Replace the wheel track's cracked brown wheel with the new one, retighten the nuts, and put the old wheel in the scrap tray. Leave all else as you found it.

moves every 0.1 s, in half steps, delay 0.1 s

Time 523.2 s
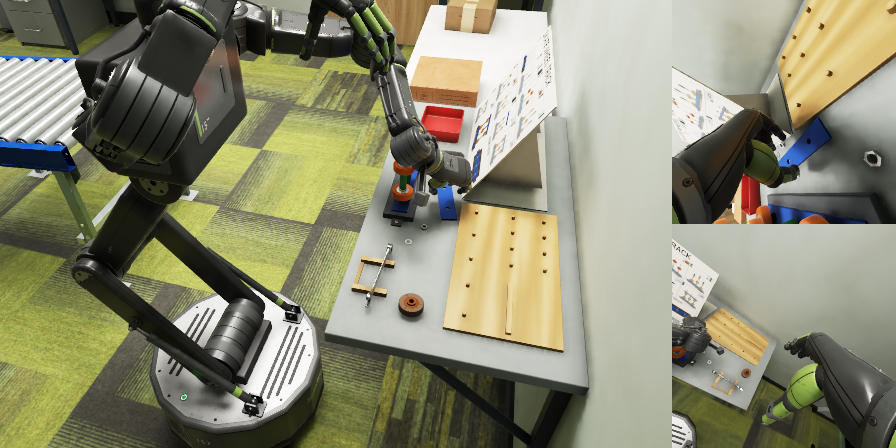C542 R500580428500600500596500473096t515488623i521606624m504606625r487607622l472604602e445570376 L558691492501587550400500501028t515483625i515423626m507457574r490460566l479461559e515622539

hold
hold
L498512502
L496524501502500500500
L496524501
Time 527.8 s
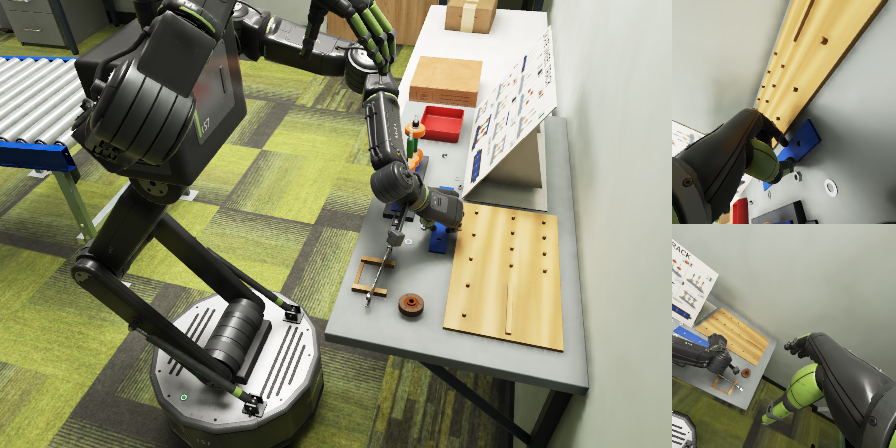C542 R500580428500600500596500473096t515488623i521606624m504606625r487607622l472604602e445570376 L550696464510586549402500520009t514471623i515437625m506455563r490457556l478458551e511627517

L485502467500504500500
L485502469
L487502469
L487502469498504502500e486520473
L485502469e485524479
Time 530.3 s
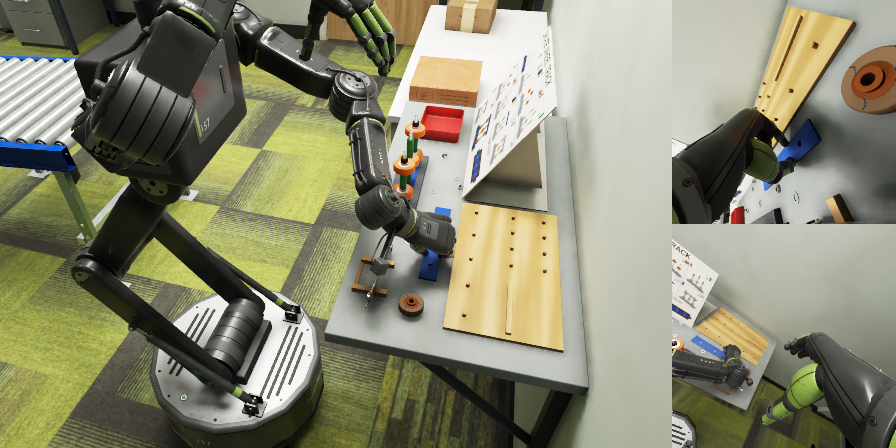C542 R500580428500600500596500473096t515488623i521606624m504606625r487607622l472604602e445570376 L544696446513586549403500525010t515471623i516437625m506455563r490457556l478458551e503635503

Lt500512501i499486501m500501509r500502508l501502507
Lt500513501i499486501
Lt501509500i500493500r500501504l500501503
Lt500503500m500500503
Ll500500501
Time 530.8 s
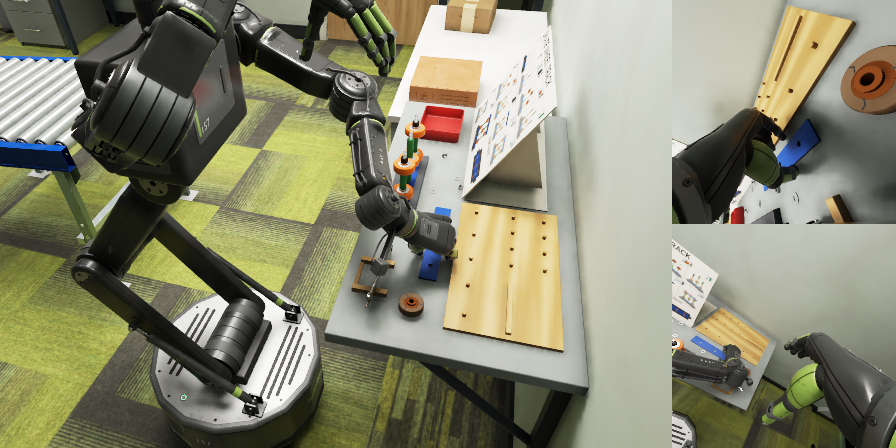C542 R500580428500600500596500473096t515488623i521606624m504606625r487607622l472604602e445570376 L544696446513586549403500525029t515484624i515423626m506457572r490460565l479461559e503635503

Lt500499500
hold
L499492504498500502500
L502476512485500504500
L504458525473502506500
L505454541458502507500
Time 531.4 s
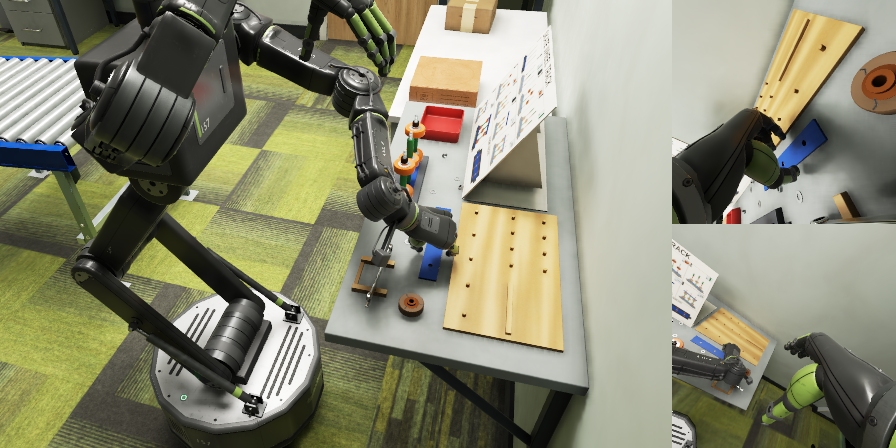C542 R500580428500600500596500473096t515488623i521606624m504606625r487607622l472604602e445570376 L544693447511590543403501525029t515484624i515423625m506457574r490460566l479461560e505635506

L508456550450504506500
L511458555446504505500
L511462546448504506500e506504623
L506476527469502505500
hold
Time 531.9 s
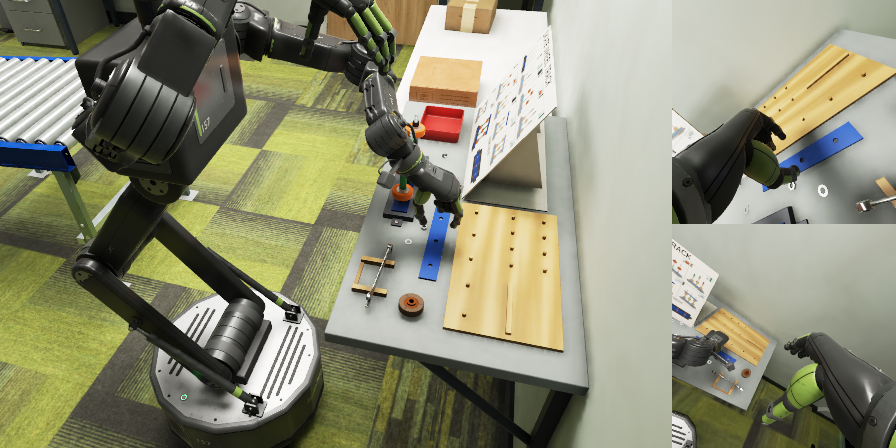C542 R500580428500600500596500473096t515488623i521606624m504606625r487607622l472604602e445570376 L547683458507600500404507527029t515484624i515423625m506457574r490460566l479461560e512635539

L498500500
hold
hold
hold
Lt500501500i500498500
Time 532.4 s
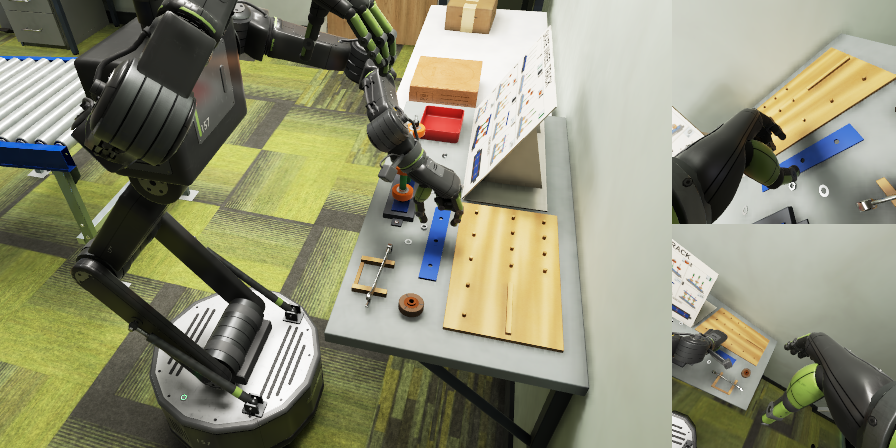C542 R500580428500600500596500473096t515488623i521606624m504606625r487607622l472604602e445570376 L547683457506600499404507527029t515484624i515423625m506457574r490460566l479461560e511635542

Lt500508501i500491501
Lt500518501i500481500
Lt500524499i500478499
Lt500520498i500482498
Lt500512498i500490498
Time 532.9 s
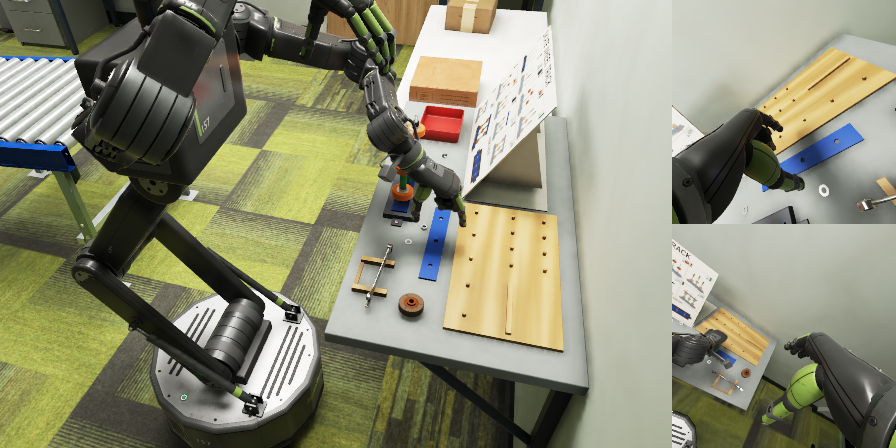C542 R500580428500600500596500473096t515488623i521606624m504606625r487607622l472604602e445570376 L547683458506600499404507527061t515504625i515400625m506457574r490460566l479461560e511635542

hold
hold
L498500502t500498500i500501500
L499516504499500496500t500489501i500511501
L501534508497500491500t500484500i500515501
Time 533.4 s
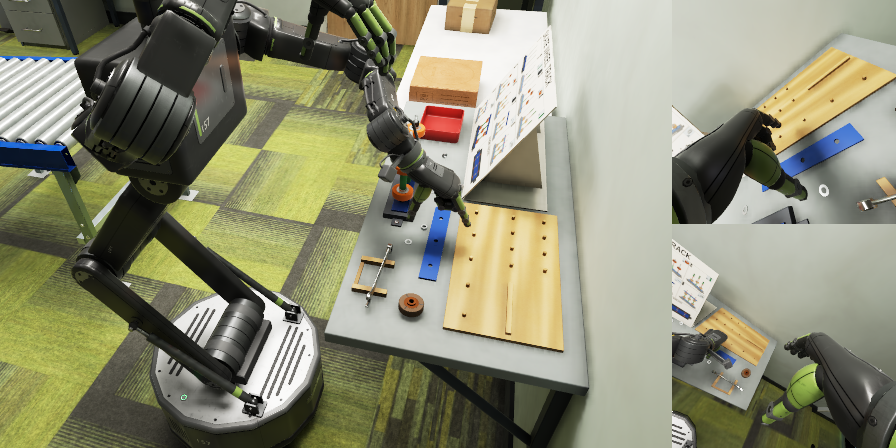C542 R500580428500600500596500473096t515488623i521606624m504606625r487607622l472604602e445570376 L547683458507600498404507527069t515510623i515396624m506457574r490460566l479461560e511635542

L500542510496500489500t500485496i500515495
L499540508496500489500t500487489i500514486
L497524504t501488484i501512484
Lt500494490i500503493
L500498502t500496494i501502497
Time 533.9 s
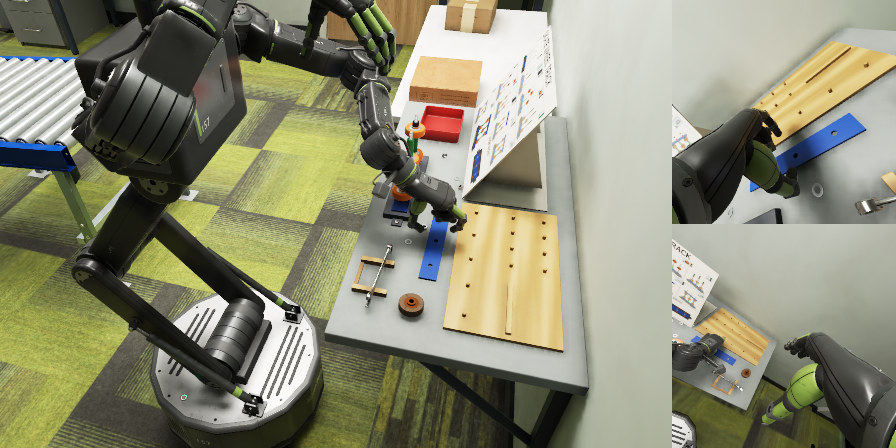C542 R500580428500600500596500473096t515488623i521606624m504606625r487607622l472604602e445570376 L547692459514599496405515526033t516487611i515421610m506457574r490460566l479461560e509641544

Lt500494498i501504499m500500499r500500499l500500499
Lt500498498i500502497m500499500r500500501l501500500
Lt500494499i500506498m500500499r500500499l500500499
Lt500502500i500498500m500500501r500500501l500500501
Lt500502499i500499499
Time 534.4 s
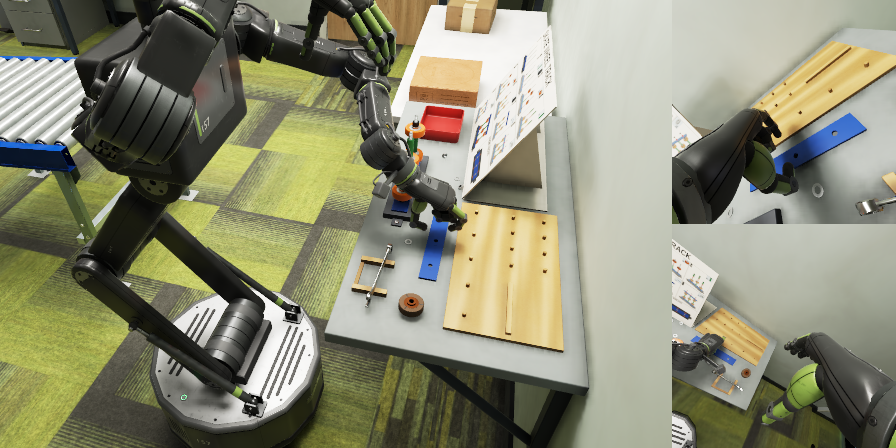C542 R500580428500600500596500473096t515488623i521606624m504606625r487607622l472604602e445570376 L547692459514599496405515526025t516481608i516425608m506456574r490460566l479461559e509641544

L498500500
L500510498503502507500
L500522498506504515500
L500524498504504515500
L500522500503502509500
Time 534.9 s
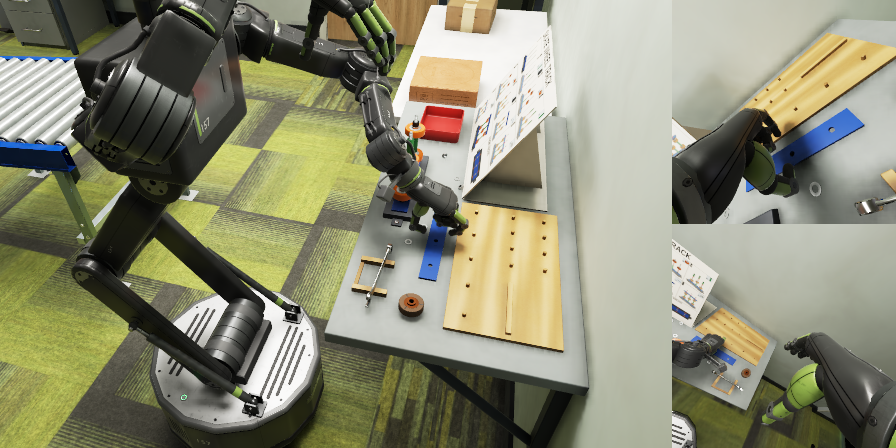C542 R500580428500600500596500473096t515488623i521606624m504606625r487607622l472604602e445570376 L547696459507600498404507528029t516484607i516423607m506457575r490460566l479461560e509641543

L500520502501502504500
L498518500e501502496
L498510502
hold
hold
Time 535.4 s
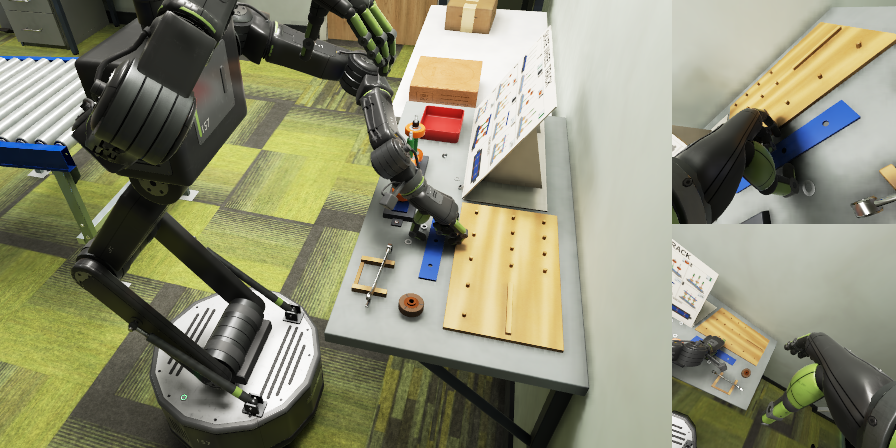C542 R500580428500600500596500473096t515488623i521606624m504606625r487607622l472604602e445570376 L547701459504600499405504529029t516484607i516423607m506457575r490460566l479461560e509642542

hold
hold
L498500500
hold
L498500502
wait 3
L500500502t500498500i500501500l500500499
L500502502t501492499i501507499m500500498r500500498l500500498
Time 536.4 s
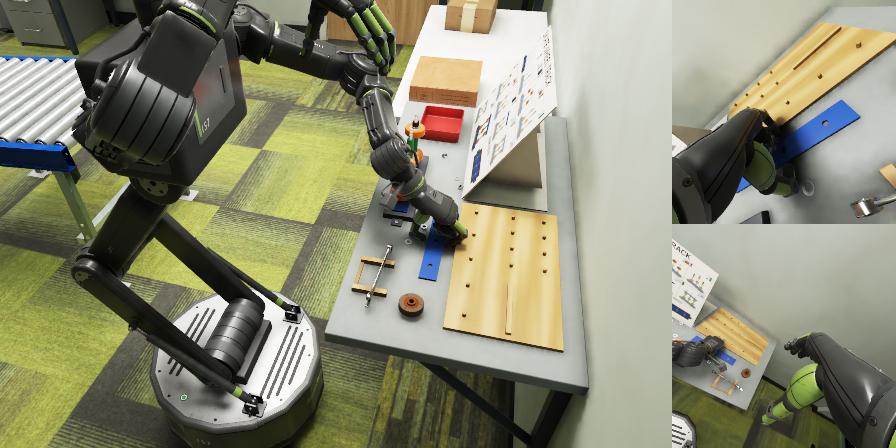C542 R500580428500600500596500473096t515488623i521606624m504606625r487607622l472604602e445570376 L547701458504600499405504529029t516483607i516423607m506457575r490460566l479461560e509642542

L498504502t501486497i502513496m500500497r500500497l501500497
Lt502483496i503516495m500500497r500500497
Lt501504501i499496502m500500501r500500501l500500501
Lt501506500i499495502l500500502
L498504500t501507500
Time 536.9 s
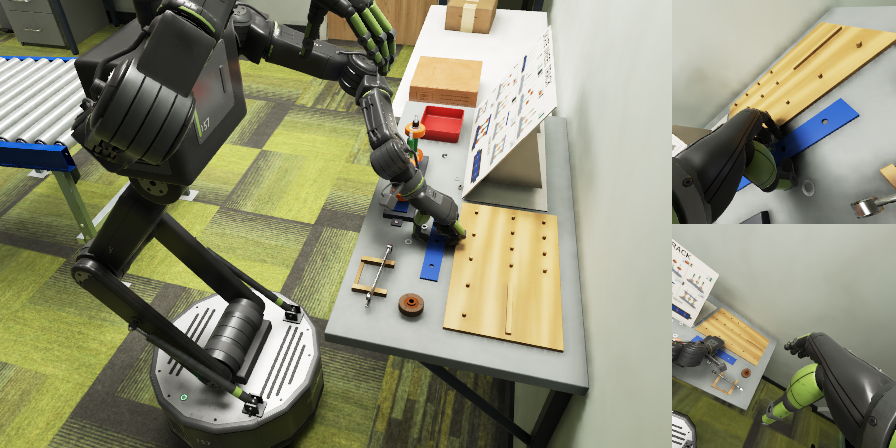C542 R500580428500600500596500473096t515488623i521606624m504606625r487607622l472604602e445570376 L547701458504600499405505529019t517477606i517429606m506457573r490460565l479461558e509642542

Li499495502
Lt499503501
hold
Li499497501
Lt500496500i501504500
Li501505500
Lt500495500
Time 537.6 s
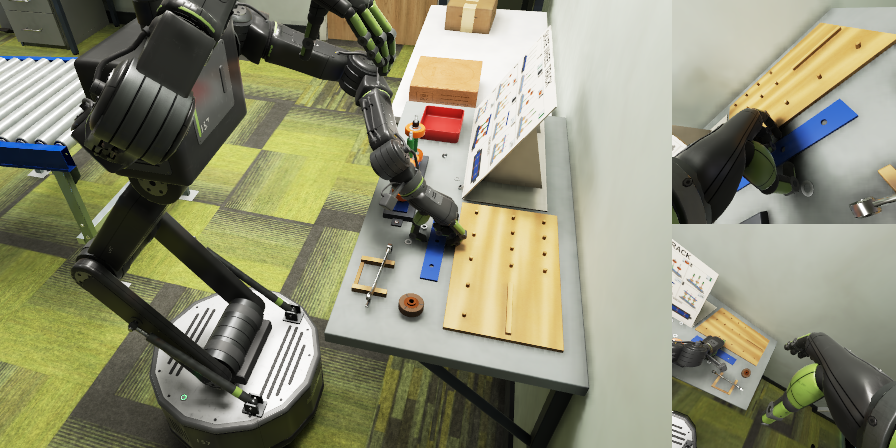C542 R500580428500600500596500473096t515488623i521606624m504606625r487607622l472604602e445570376 L547701458504600499405505529026t517482607i516426608m506456574r490460566l479461559e509642542

L497502504i500505500
L497502504i500505500
Lt500503500i501505500
Lt500500499i500501499
Lt500497499i500503498m500500499r500500499l500500499
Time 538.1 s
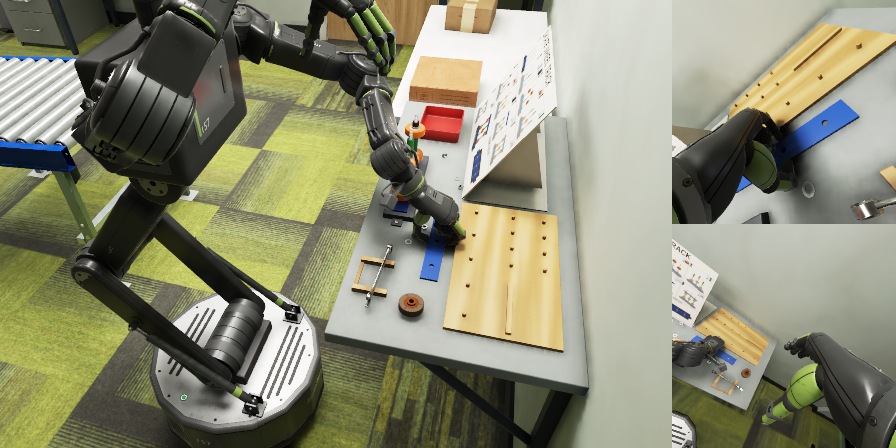C542 R500580428500600500596500473096t515488623i521606624m504606625r487607622l472604602e445570376 L548701458505600499405505529019t517478607i517431608m506456574r490460566l479461559e509642542

Lm500500497r500500497l500500498
Lt500496499i500504499l501500497
Li501505499m500500497r500500497
Lt500496499i501506499m500500497r500500497l501499498
Lt500495498i501507498m500500497l500500498
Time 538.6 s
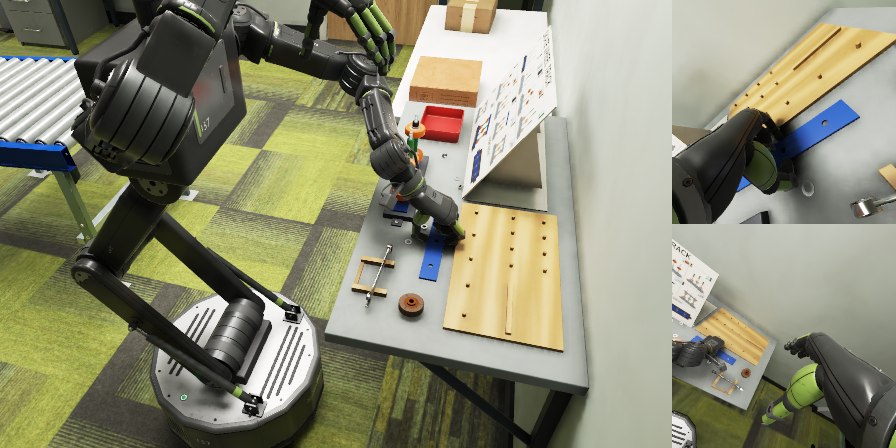C542 R500580428500600500596500473096t515488623i521606624m504606625r487607622l472604602e445570376 L547701458504600499405505530019t517477606i517431607m506456571r490460563l479461557e509642542

Lm500500497r500500497l500500498
Lm500500497l500500498
L500496502500500500500m500500497r500499497l500499498
L500494502
L500490502m500499497l500499498
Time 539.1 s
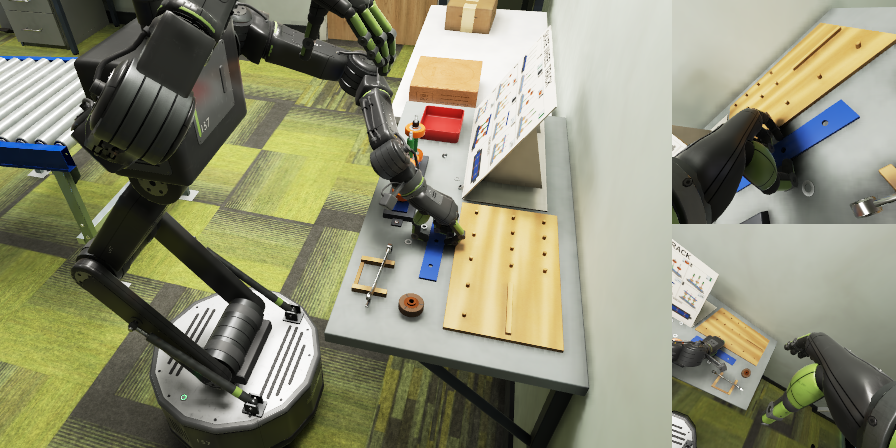C542 R500580428500600500596500473096t515488623i521606624m504606625r487607622l472604602e445570376 L547701458504600499405505530019t517477607i517431608m506456566r490460559l479460553e509642542

L498486502r500499499
L498480502
L498478500
L498482500r499499499l500499499
hold
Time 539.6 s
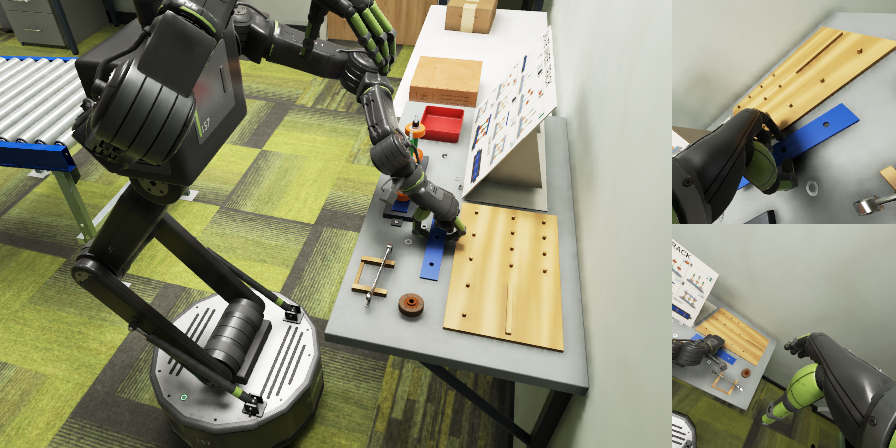C542 R500580428500600500596500473096t515488623i521606624m504606625r487607622l472604602e445570376 L547698458504600499405505529019t517477606i517431608m506455563r490459557l478459551e509641543

hold
hold
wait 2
L498504502
L498510502
L498514502
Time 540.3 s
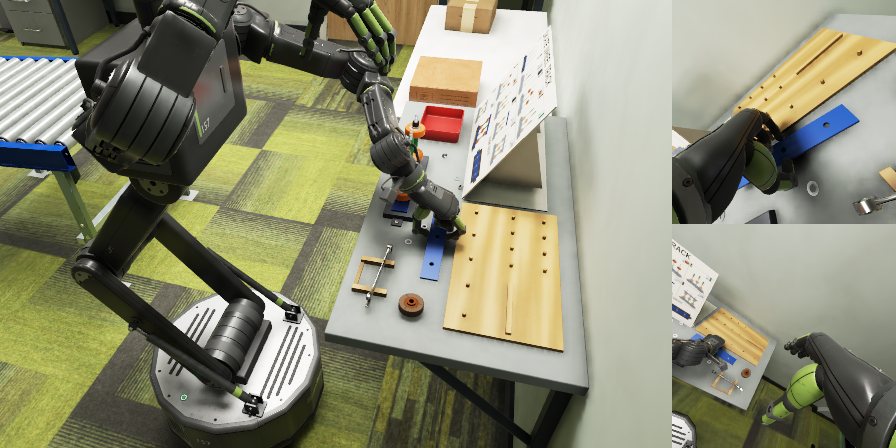C542 R500580428500600500596500473096t515488623i521606624m504606625r487607622l472604602e445570376 L547698458504600499405504530019t517477606i517431608m506455563r490458556l478458551e509641542

L500514502
L500508502
L498502502t500496499i501505498r500499500
L498498500t500499500i500502500
Lt500501500i500499500r500501500
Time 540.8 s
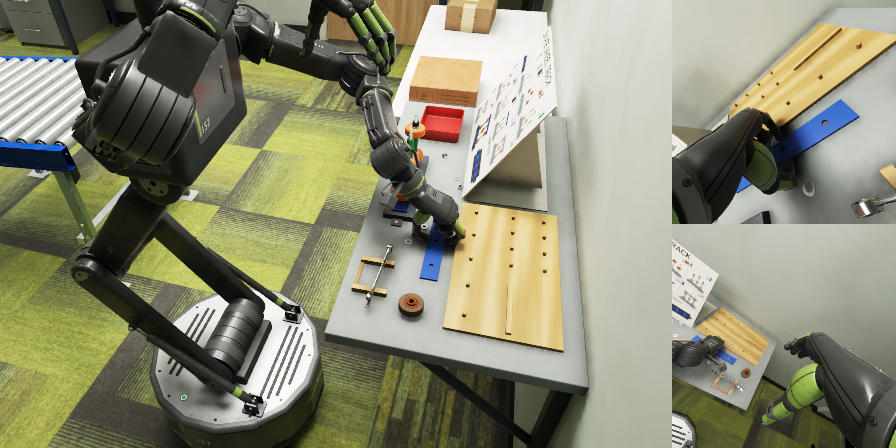C542 R500580428500600500596500473096t515488623i521606624m504606625r487607622l472604602e445570376 L547701458504600499405505529019t517477607i517431608m506455563r490458556l478458551e509643542

Lt500504500i500497500r500501500
Lt500505501i500495500
Lt499503500i499496500m500501504r500501502l500501501
Lm500500506r500501506l501502505
Lm500500506l500501504
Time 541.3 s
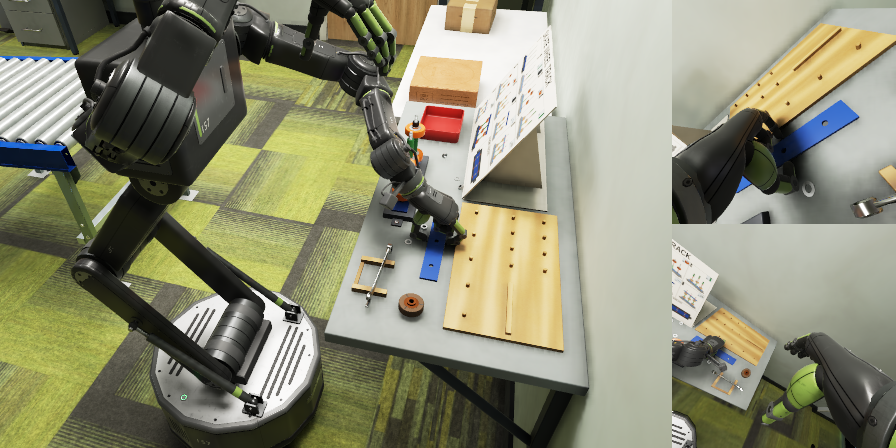C542 R500580428500600500596500473096t515488623i521606624m504606625r487607622l472604602e445570376 L547701458504600499405504529025t516481607i516426608m506456565r490459557l478459551e509643542

Lm500500506l500500504
Lm500501505r500500502l501501504
Lr500500502l501501504
Lm500500502r500500502l501501503
Lr500500502
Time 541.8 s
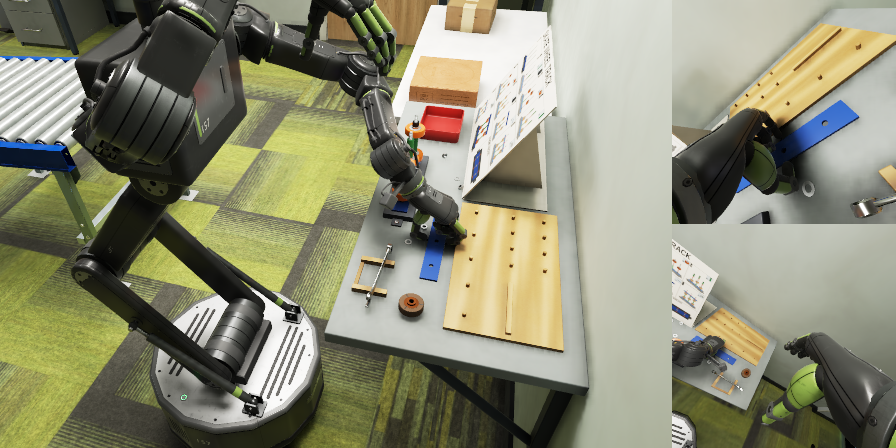C542 R500580428500600500596500473096t515488623i521606624m504606625r487607622l472604602e445570376 L547701458504600499405504529025t516481607i516426608m506457573r490459564l479461559e509643542

Lr500500502
hold
hold
L498498500
hold
L498498500
L498498500
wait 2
